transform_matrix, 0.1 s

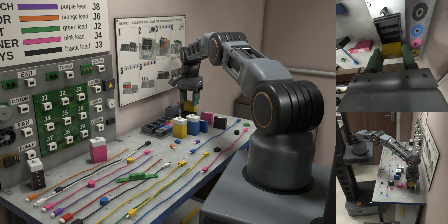R 475 -480 931, 0 0 -100, 98 -17 0, 47. Base. Camera 4 690 1301, 42 -85 -32, -90 -44 0
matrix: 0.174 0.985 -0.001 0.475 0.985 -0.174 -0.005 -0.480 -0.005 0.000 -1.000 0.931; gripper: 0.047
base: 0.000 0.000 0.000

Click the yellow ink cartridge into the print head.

matrix: 0.173 0.985 -0.001 0.474 0.985 -0.173 -0.004 -0.480 -0.005 0.000 -1.000 0.926; gripper: 0.038
